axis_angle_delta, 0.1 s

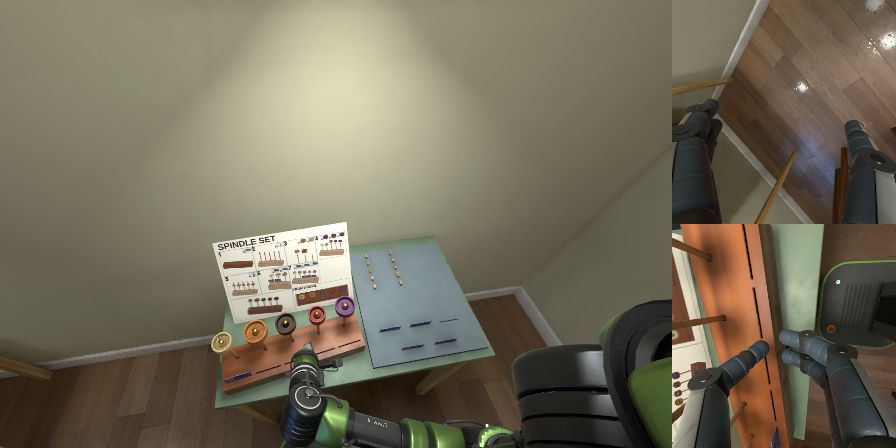R 300 17 913, 23 -14 -96, -97 -12 -22, 11, tips 0 -24 145, 12 4 144, -12 4 144. L 112 749 827, 30 29 -91, -71 -57 -42, 126, tips 0 75 145, 12 -74 147, -12 -74 147. Base. Head -9 49. Camera 109 -9 1716, 65 -10 -75, -15 -99 0

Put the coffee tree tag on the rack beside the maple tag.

right position: 0.7 -6.3 -0.1; rotation: 0.32 0.27 -0.91 1.7; gripper: 1.2; thumb: 0.0 0.0 0.1; index: 0.0 0.0 0.0; middle: 0.0 0.0 0.0
left position: 0.0 0.0 0.0
base: 0.0 0.0 0.0
